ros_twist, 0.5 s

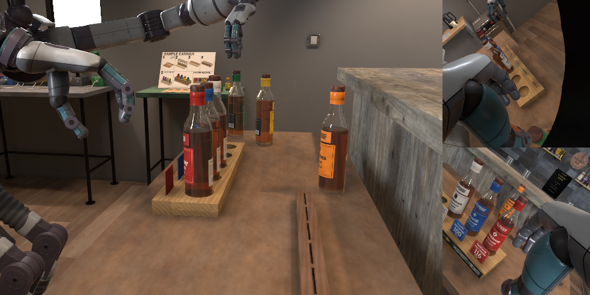R 539 -520 198, 33 8 -94, 91 24 34, 60, tips 21 18 153, 30 98 155, 6 98 155. L 800 193 303, 0 -1 -100, 29 96 -1, 59, tips 22 -19 153, 30 -98 154, 6 -98 155. Camera 765 -1247 335, -1 97 -25, 100 1 0

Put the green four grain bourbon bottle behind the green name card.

right_twist: {linear: {x: 0.000, y: 0.000, z: 0.000}, angular: {x: 0.00, y: 0.00, z: 0.00}}
right_gripper: {position: 0.060}
right_thumb: {thumb_x: 0.000, thumb_y: 0.000, thumb_z: 0.000}
right_index: {index_x: 0.000, index_y: 0.000, index_z: 0.000}
right_middle: {middle_x: 0.000, middle_y: 0.000, middle_z: 0.000}
left_twist: {linear: {x: 0.006, y: 0.030, z: -0.057}, angular: {x: 0.01, y: 0.00, z: 0.03}}
left_gripper: {position: 0.059}
left_thumb: {thumb_x: 0.000, thumb_y: 0.000, thumb_z: 0.000}
left_index: {index_x: 0.000, index_y: 0.000, index_z: 0.000}
left_middle: {middle_x: 0.000, middle_y: 0.000, middle_z: 0.000}
